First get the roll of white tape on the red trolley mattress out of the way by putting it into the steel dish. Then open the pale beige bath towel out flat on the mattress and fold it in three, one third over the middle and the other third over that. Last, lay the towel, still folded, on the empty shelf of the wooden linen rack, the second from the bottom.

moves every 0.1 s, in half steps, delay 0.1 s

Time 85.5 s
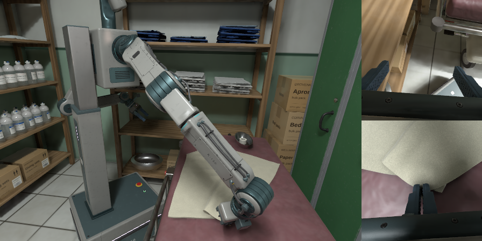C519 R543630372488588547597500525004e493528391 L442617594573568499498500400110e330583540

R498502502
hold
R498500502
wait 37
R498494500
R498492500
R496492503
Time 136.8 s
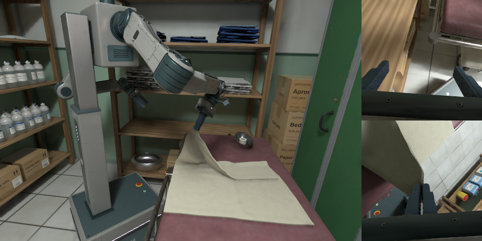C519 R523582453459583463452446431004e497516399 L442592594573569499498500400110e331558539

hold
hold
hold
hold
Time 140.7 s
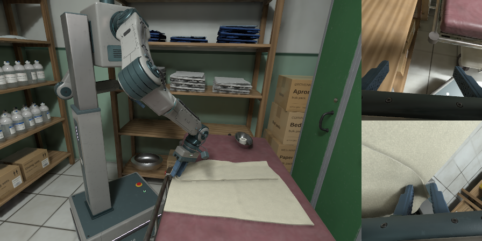C519 R500627429457589483437458435027e474519391 L442592594573568499498500400110e331558539

R540438498502486489500
R580442512503476485503
R613450524504470481500
R628452527506466478500
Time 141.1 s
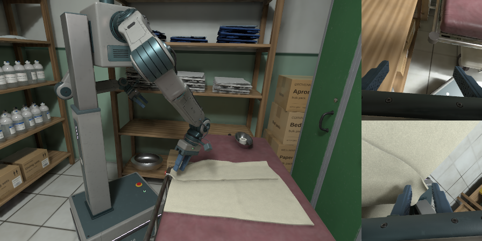C519 R505618429463591482439461431033e486504389 L442592594573568499498500400110e331558539

R634454528506466478500
R634456526505464476504
R635460523505466476500
R637462519505466474500
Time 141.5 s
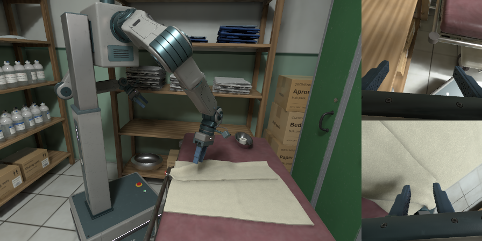C519 R527611433478595479449470419037e497499392 L442592594573569499498500400110e330558539

R640466514507468474500
R641470512507470474500
R644474507507470474500
R644478505507472472500
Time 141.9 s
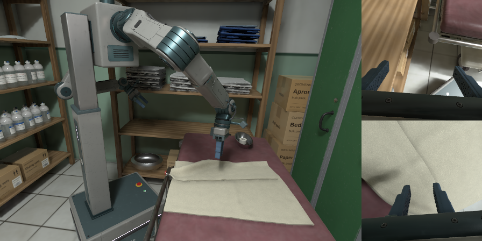C519 R549606436495598480462480410037e501499394 L442592594573569499498500400110e330558540

R644482503507472472500
R644482503508472472500
R644482503508472472500
R644480503508472472500
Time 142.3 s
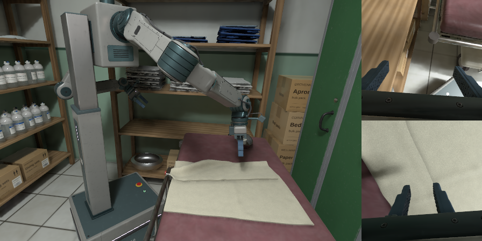C519 R573603436512598485474488404037e501508398 L442592594573569499498500400110e330558540

R644480503508472472500
R644480505507472472500
R644480505507472472500
R636482507507474472500
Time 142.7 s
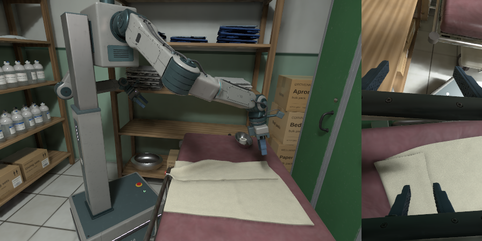C519 R597600437528596493489496401037e503519405 L442592594573569499498500400110e330558540

R597486505506482478500
hold
R516494501501496494500
hold
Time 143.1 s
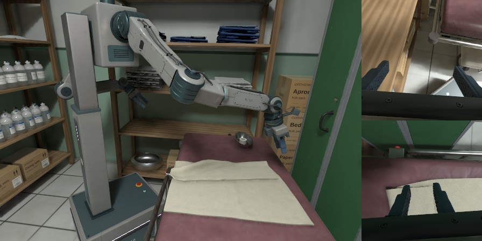C519 R615598437540592500500500400037e508527414 L442592594573569499498500400110e330558540

hold
hold
R498502500 L498502500
R496514501e500518500 L498514500e502516500
